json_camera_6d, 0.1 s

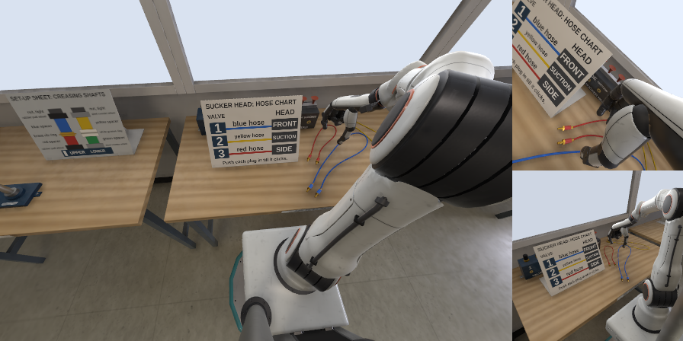R 318 -159 713, -4 61 79, -44 -72 53, 49, tips 22 16 177, 22 110 174, 9 62 105, -14 57 93, -30 55 85. Base. Camera 1518, 0 -56 -83
{"arm": {"position": [0.318, -0.159, 0.713], "rotation": [-0.898, 0.323, -0.298, -0.437, -0.725, 0.533], "gripper": 0.049, "thumb": [0.022, 0.016, 0.177], "index": [0.022, 0.110, 0.174], "middle": [0.009, 0.062, 0.105], "ring": [-0.014, 0.057, 0.093], "little": [-0.030, 0.055, 0.085]}, "base": [0.000, 0.000, 0.000]}

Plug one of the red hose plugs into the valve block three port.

{"arm": {"position": [0.326, -0.132, 0.758], "rotation": [-0.854, 0.383, -0.353, -0.517, -0.698, 0.494], "gripper": 0.036, "thumb": [0.022, 0.025, 0.168], "index": [0.024, 0.100, 0.156], "middle": [0.009, 0.062, 0.105], "ring": [-0.015, 0.057, 0.093], "little": [-0.030, 0.055, 0.085]}, "base": [0.000, 0.000, 0.000]}
